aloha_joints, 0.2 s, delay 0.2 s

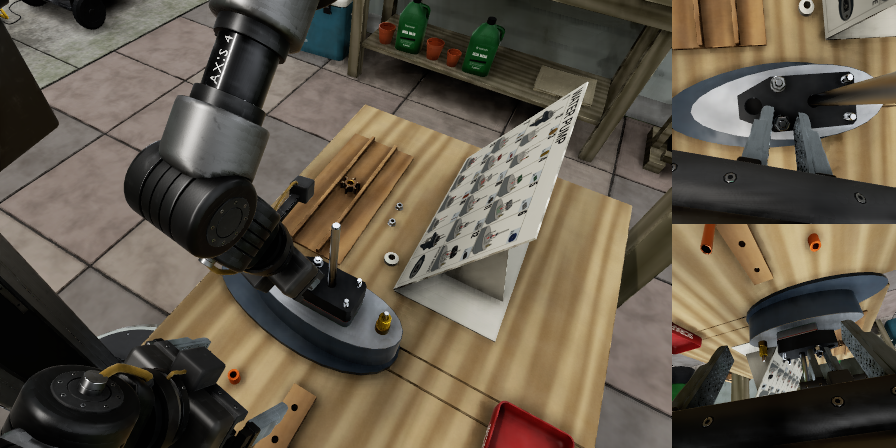R joints 60 22 -59 116 -81 -24 94, 466 -7 992, 17 56 -81, -96 29 0, 110. L joints 104 0 -130 112 -74 -5 81, 473 173 948, 20 39 -90, 89 -46 0, 22. Torso joints 804. Base. Camera 602 -128 1468, -18 61 -77, 94 34 5
[1.813, -0.006, -2.268, 1.948, -1.285, -0.090, 1.410, 0.20, 1.044, 0.380, -1.030, 2.030, -1.414, -0.427, 1.646, 1.00, 0.804, 0.000, 0.000, 0.000]

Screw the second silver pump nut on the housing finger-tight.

[1.806, -0.018, -2.261, 1.835, -1.299, 0.071, 1.579, 0.20, 1.046, 0.380, -1.030, 2.033, -1.416, -0.425, 1.650, 1.00, 0.802, 0.000, 0.000, 0.000]
